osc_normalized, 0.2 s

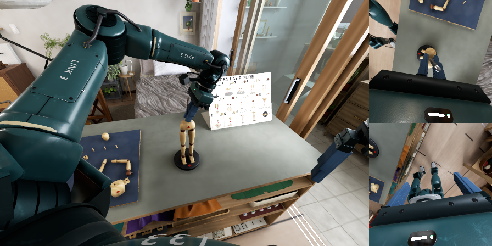R 327 -133 363, 0 0 -100, 0 -100 0, 110. L 482 259 254, -29 30 -91, 71 70 0, 12. Base. Head 31 38. Camera 103 44 570, 67 41 -62, 52 -86 0

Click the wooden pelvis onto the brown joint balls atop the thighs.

[0.000, 0.000, 0.000, 0.000, 0.000, 0.000, -1.00, 0.000, 0.000, 0.000, 0.000, 0.000, 0.000, 0.72, 0.000, 0.000, 0.000, 0.000, 0.000]
